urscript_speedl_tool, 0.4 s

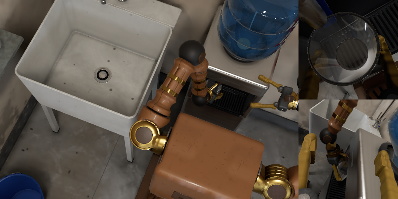R 481 1391 625, -91 19 36, 33 -18 93, 100. L 365 1680 758, 39 76 52, 80 0 -60, 81. Camera 1877, 4 92 39, 100 -5 0

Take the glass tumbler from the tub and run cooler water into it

speedl(in_tool([0.000, 0.000, 0.000, 0.00, 0.00, 0.00]), a=5) # right
rq_move(0) # right
speedl(in_tool([0.020, -0.008, 0.017, 0.00, 0.00, 0.00]), a=5) # left
rq_move(110) # left
